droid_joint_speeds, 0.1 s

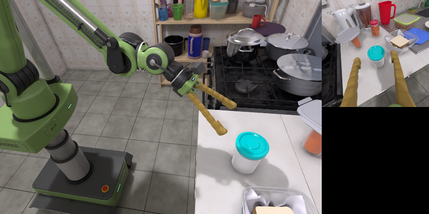R joints 7 23 134 -17 35 -159, 870 -140 190, 78 -27 -57, -32 -95 1, 96. Torso joints 235. Camera 774 -528 594, -17 70 -69, 98 17 -7

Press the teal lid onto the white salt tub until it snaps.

[0.00, -0.02, 0.00, -0.02, -0.04, 0.01, 0.00, 0.000]
